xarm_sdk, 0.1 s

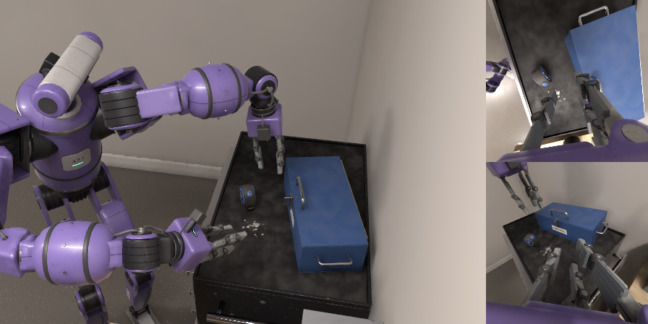R 640 187 1141, -11 87 -48, 95 -4 -30, 26. L 477 434 1150, 9 10 -99, 64 76 14, 42. Camera 1258 -191 1955, -64 44 -63, 56 83 0
right.set_servo_cartesian([639.7, 186.9, 1140.9, -147.9, -55.6, 60.2])
right.set_gripper_position(172)
left.set_servo_cartesian([476.5, 433.7, 1150.3, 172.2, 0.4, 139.6])
left.set_gripper_position(280)

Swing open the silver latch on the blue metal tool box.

right.set_servo_cartesian([662.7, 213.4, 1116.9, -130.0, -53.8, 31.0])
left.set_servo_cartesian([476.6, 433.8, 1150.3, 172.3, 0.3, 139.8])
